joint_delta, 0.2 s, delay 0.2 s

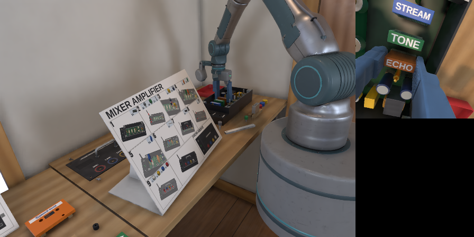R joints 32 41 101 0 38 57, 508 -294 844, 0 0 -100, 100 3 0, 49. Torso joints 160. Base. Camera -46 691 1282, 58 -69 -43, -78 -62 -7

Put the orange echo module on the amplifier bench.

R500495500501506499490 B500500500
